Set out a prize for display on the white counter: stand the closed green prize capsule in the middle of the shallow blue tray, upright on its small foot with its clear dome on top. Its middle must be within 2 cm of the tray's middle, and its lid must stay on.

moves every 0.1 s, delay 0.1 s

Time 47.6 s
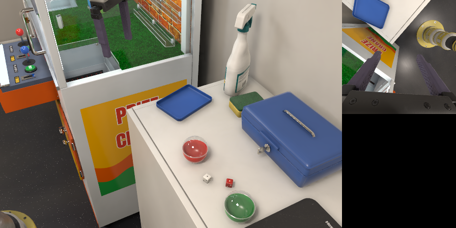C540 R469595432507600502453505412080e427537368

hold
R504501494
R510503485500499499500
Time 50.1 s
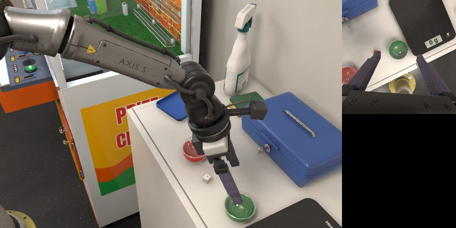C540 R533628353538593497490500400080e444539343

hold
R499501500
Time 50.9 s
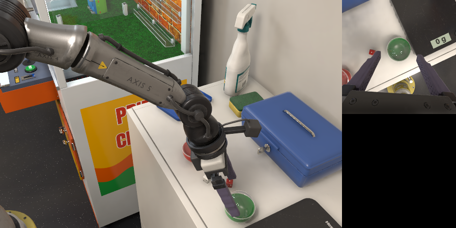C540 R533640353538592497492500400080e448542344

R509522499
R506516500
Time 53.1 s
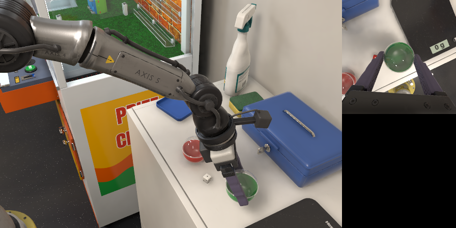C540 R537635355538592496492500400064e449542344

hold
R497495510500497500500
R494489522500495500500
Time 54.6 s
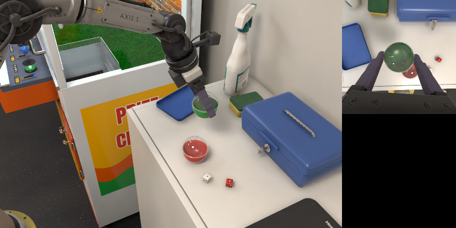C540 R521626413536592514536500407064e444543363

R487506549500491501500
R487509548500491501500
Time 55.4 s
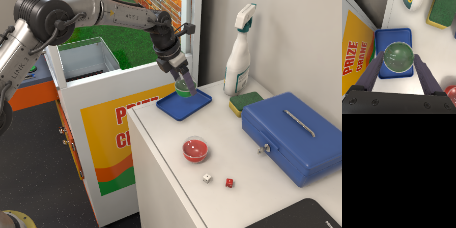C540 R512640450532592522557500418064e448556384

R499517502501499499500
R499512501
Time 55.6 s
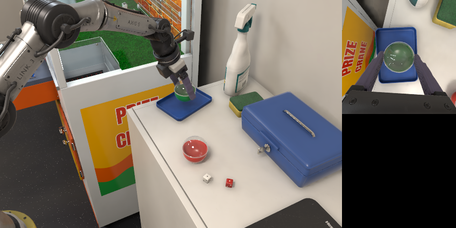C540 R511645451531592522557500418064e449558386

R500507501500500500500
R500504500
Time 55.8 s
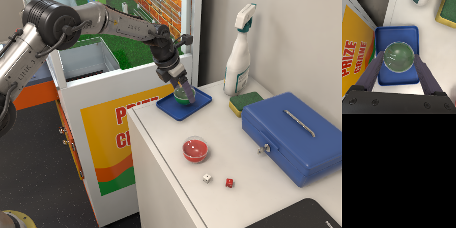C540 R511648452532592523558500418064e449559386

hold
hold
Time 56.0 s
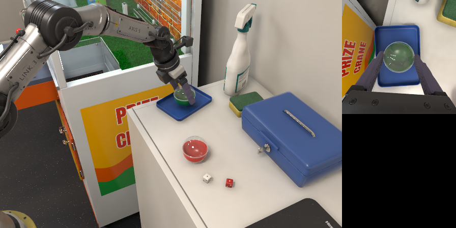C540 R511649452532592523558500418064e450559387

R500500500500500500516
hold
hold
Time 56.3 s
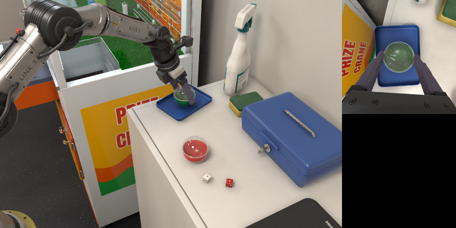C540 R511649452532592523558500418067e450559387

hold
R499496499
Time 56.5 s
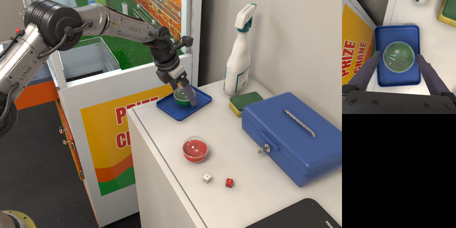C540 R511649452532592523558500418080e450559387

R496489497
R493479495
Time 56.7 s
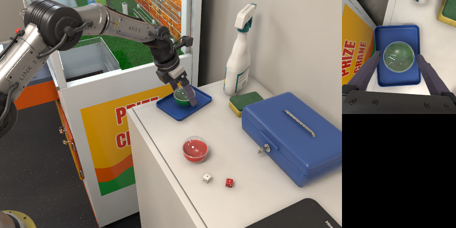C540 R511648452532592523558500418080e449559387

R490470492
R488463491499500501500
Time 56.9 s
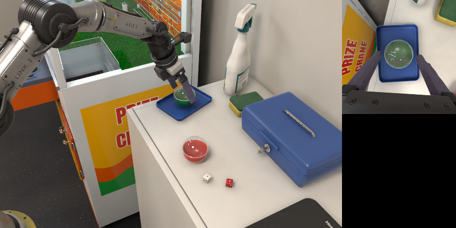C540 R510644450532592523558500418080e448556385

R488461491
R490465493499500501500
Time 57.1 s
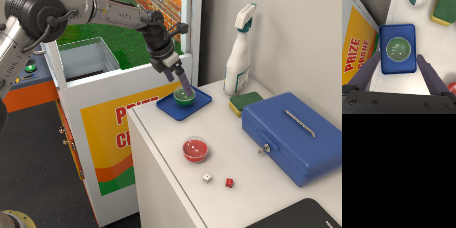C540 R507636448531592522558500418080e444552382

R492473494499500502500
R495482497
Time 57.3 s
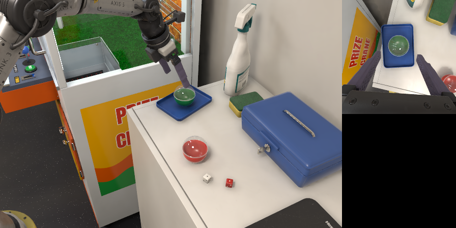C540 R505629447531592522558500418080e442548379

R498492499
R500499500
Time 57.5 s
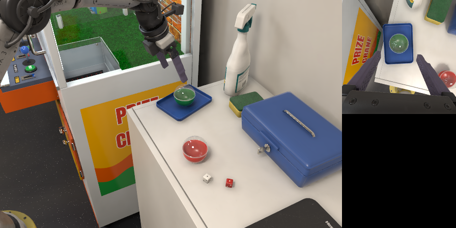C540 R503623446530593521558500418080e441547377

hold
hold
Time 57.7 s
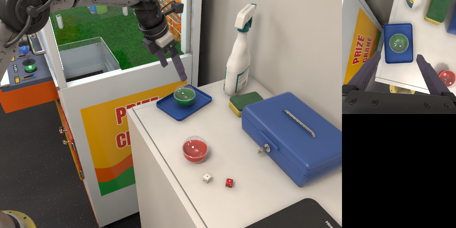C540 R503623446530593521558500418080e441547377

hold
hold
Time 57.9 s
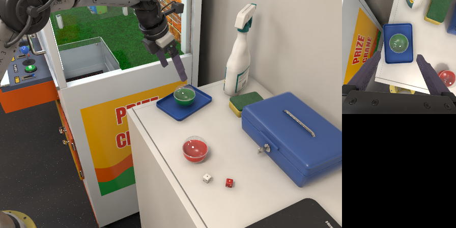C540 R503623446530593521558500418080e441547377

hold
hold
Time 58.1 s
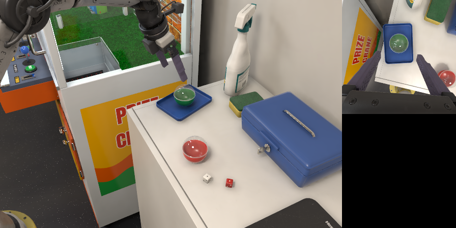C540 R503623446530593521558500418080e441547377

hold
hold
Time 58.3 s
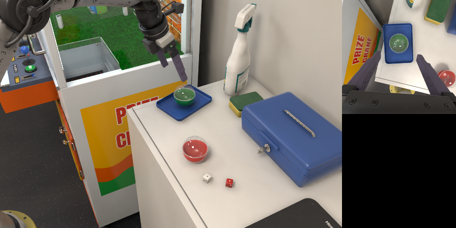C540 R503623446530593521558500418080e441547377

done
